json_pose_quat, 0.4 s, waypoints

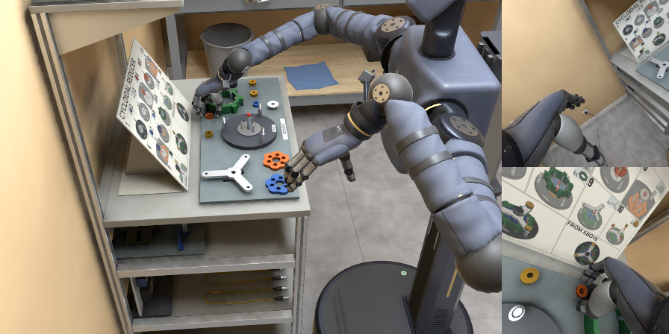R 598 -372 29, 0 0 -100, 97 -26 0, 33, tips 15 23 125, 24 71 125, 6 71 126, -10 40 66, -22 39 60. L 340 301 335, 0 0 -100, -100 0 0, 96, tips 15 12 123, 21 -106 124, 4 -106 125, -13 -107 122, -28 -104 102. Base. Camera 481 1111 1053, -1 -76 -65, -100 3 -2
{"right": {"position": [0.598, -0.372, 0.029], "rotation": [0.001, 0.794, 0.607, -0.002], "gripper": 0.033, "thumb": [0.015, 0.023, 0.125], "index": [0.024, 0.071, 0.125], "middle": [0.006, 0.071, 0.126], "ring": [-0.010, 0.040, 0.066], "little": [-0.022, 0.039, 0.060]}, "left": {"position": [0.340, 0.301, 0.335], "rotation": [0.000, 0.707, -0.707, 0.000], "gripper": 0.096, "thumb": [0.015, 0.012, 0.123], "index": [0.021, -0.106, 0.124], "middle": [0.004, -0.106, 0.125], "ring": [-0.013, -0.107, 0.122], "little": [-0.028, -0.104, 0.102]}, "base": [0.000, 0.000, 0.000]}

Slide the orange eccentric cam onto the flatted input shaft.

{"right": {"position": [0.598, -0.372, 0.028], "gripper": 0.017, "thumb": [0.015, 0.031, 0.125], "index": [0.024, 0.062, 0.125], "middle": [0.006, 0.060, 0.126], "little": [-0.021, 0.039, 0.059]}}
